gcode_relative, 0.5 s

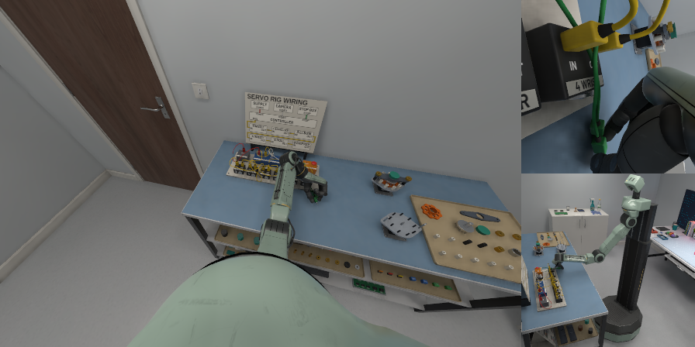R 536 -350 22, -56 -8 -82, 11 -99 3, 8, tips 19 37 148, 21 75 151, 8 52 90, -13 48 79. Base. Head -8 50. Camera 107 -10 777, 64 -9 -76, -13 -99 0

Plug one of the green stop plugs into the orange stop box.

G91 G1 X0.0 Y0.0 Z0.0 A0.0 B0.0 C0.0 S0.3
M100 (thumb) -0.1 4.6 0.0
M100 (index) 1.0 -5.8 0.0
